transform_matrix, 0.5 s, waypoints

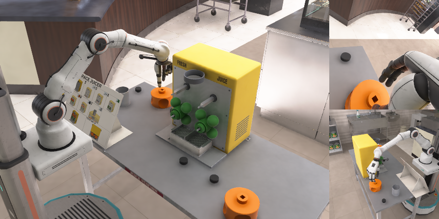R 792 28 155, -4 0 -100, 81 58 -3, 57, tips 21 27 176, 34 106 178, 9 106 178, -14 57 93, -31 55 84. Base. Camera -469 -1208 1135, 60 57 -56, 69 -73 -1
matrix: -0.585 0.810 -0.035 0.792 0.811 0.585 -0.002 0.028 0.019 -0.030 -0.999 0.155; gripper: 0.057; thumb: 0.021 0.027 0.176; index: 0.034 0.106 0.178; middle: 0.009 0.106 0.178; ring: -0.014 0.057 0.093; little: -0.031 0.055 0.084
base: 0.000 0.000 0.000

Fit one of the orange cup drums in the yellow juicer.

matrix: -0.594 0.805 -0.006 0.797 0.805 0.594 -0.005 0.023 0.000 -0.008 -1.000 0.099; gripper: 0.058; thumb: 0.021 0.026 0.176; middle: 0.009 0.107 0.178; ring: -0.014 0.058 0.093; little: -0.030 0.055 0.084
